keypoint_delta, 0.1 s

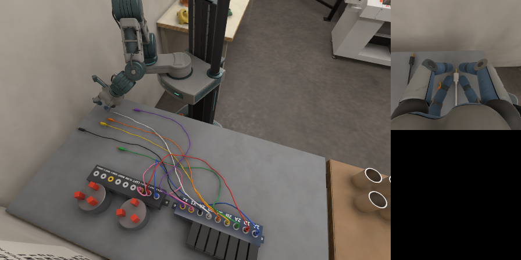R -442 734 657, -63 74 24, 74 47 48, 26, tips 0 -22 158, 23 0 157, 0 22 158, -23 0 157. Base. Camera 806, 2 83 56, 100 -2 0

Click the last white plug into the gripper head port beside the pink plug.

R500504500500500500500500499i500500500r500500500 B500500500
